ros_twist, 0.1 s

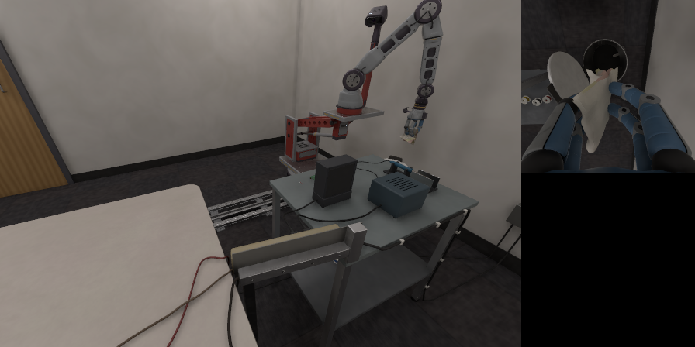R 602 237 722, 0 0 -100, 0 100 0, 0, tips 18 -7 148, 18 8 146, -18 5 147, -18 -10 147. Base. Camera 1417 -1122 1187, -80 34 -49, 40 92 -3

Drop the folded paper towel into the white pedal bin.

twist: {linear: {x: -0.007, y: 0.002, z: -0.196}, angular: {x: 0.00, y: 0.00, z: 0.00}}
gripper: {position: 0.000}
thumb: {thumb_x: 0.000, thumb_y: 0.000, thumb_z: 0.000}
index: {index_x: 0.000, index_y: 0.000, index_z: 0.000}
middle: {middle_x: 0.000, middle_y: 0.000, middle_z: 0.000}
ring: {ring_x: 0.000, ring_y: 0.000, ring_z: 0.000}
cmd_vel: {linear: {x: 0.000, y: 0.000}, angular: {z: 0.00}}
